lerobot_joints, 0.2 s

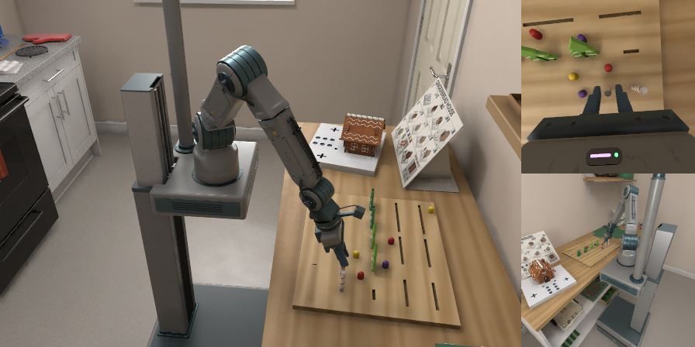R joints 64 39 27 120 -15 7 -27, 464 -295 81, 38 -3 -93, -6 -100 1, 26. Torso joints 602. Base. Camera 359 -1272 984, -10 83 -55, 99 11 -1
{"j1.pos": 64.1, "j2.pos": 38.6, "j3.pos": 26.7, "j4.pos": 120.0, "j5.pos": -14.9, "j6.pos": 7.4, "j7.pos": -27.4, "grip.pos": 24, "t1.pos": 602.4, "forward.pos": 0.0, "left.pos": 0.0, "turn_left.pos": 0.0}

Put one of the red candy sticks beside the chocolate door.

{"j1.pos": 62.8, "j2.pos": 39.8, "j3.pos": 25.2, "j4.pos": 119.8, "j5.pos": -15.1, "j6.pos": 6.5, "j7.pos": -27.1, "grip.pos": 24, "t1.pos": 602.5, "forward.pos": 0.0, "left.pos": 0.0, "turn_left.pos": 0.0}
